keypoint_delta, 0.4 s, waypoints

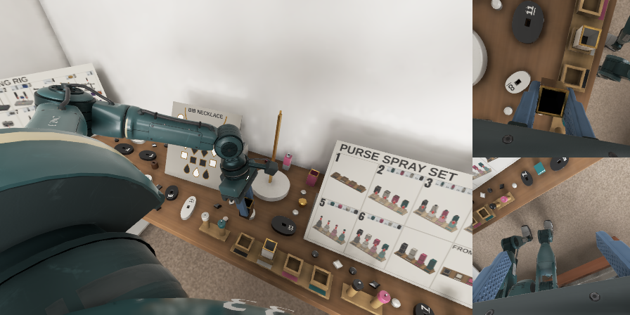R 410 213 10, 0 100 0, 74 0 -67, 110. L 29 505 365, 22 97 -11, -45 0 -89, 30. Base. Head 42 42. Camera 626, 0 67 74, 100 0 0

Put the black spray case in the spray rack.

R500500500 L493528450513500524487500473 B500500500 E500500
